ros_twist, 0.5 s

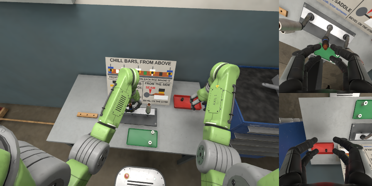R 473 -288 1024, 0 0 -100, -1 100 0, 40, tips 18 -28 147, 18 28 147, -18 28 146, -18 -28 146. L 460 84 981, 0 0 -100, 44 -90 0, 23, tips 19 20 147, 18 -20 147, -18 -20 146, -18 20 146. Base. Head 5 55. Camera 105 5 1636, 57 5 -82, 9 -100 0

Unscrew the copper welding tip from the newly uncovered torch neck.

right_twist: {linear: {x: 0.000, y: 0.000, z: 0.000}, angular: {x: 0.00, y: 0.00, z: 0.00}}
right_gripper: {position: 0.040}
right_thumb: {thumb_x: 0.000, thumb_y: 0.000, thumb_z: 0.000}
right_index: {index_x: 0.000, index_y: 0.000, index_z: 0.000}
right_middle: {middle_x: 0.000, middle_y: 0.000, middle_z: 0.000}
right_ring: {ring_x: 0.000, ring_y: 0.000, ring_z: 0.000}
left_twist: {linear: {x: -0.001, y: 0.014, z: 0.001}, angular: {x: 0.00, y: 0.00, z: -0.72}}
left_gripper: {position: 0.024}
left_thumb: {thumb_x: 0.000, thumb_y: 0.000, thumb_z: 0.000}
left_index: {index_x: 0.000, index_y: 0.000, index_z: 0.000}
left_middle: {middle_x: 0.000, middle_y: 0.000, middle_z: 0.000}
left_ring: {ring_x: 0.000, ring_y: 0.000, ring_z: 0.000}
cmd_vel: {linear: {x: 0.000, y: 0.000}, angular: {z: 0.000}}
head: {pan: 0.00, tilt: 0.00}
